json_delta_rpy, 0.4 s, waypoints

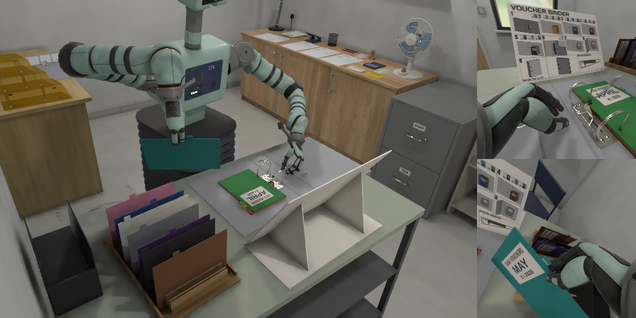R 458 -393 1130, -27 25 -93, 74 -56 -37, 0, tips 13 33 104, 18 43 105, 3 43 105. L 486 68 838, -12 -70 -70, -99 17 0, 13, tips 13 -26 105, 18 -52 105, 4 -53 105. Base. Camera 1146 -902 1601, -58 62 -53, 72 70 3

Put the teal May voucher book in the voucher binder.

{"right": {"position": {"x": -10.2, "y": 67.6, "z": -33.4}, "rotation": {"roll": 11.3, "pitch": 12.5, "yaw": -17.5}, "thumb": {"thumb_x": 1.8, "thumb_y": 16.6, "thumb_z": -7.2}, "index": {"index_x": -1.0, "index_y": -10.6, "index_z": -5.1}, "middle": {"middle_x": 0.6, "middle_y": -5.4, "middle_z": -2.9}}, "left": {"position": {"x": 0.4, "y": 0.0, "z": -0.2}, "thumb": {"thumb_x": -0.4, "thumb_y": 0.5, "thumb_z": 0.4}, "index": {"index_x": 0.0, "index_y": -0.2, "index_z": 0.1}, "middle": {"middle_x": 0.0, "middle_y": -0.1, "middle_z": 0.3}}}
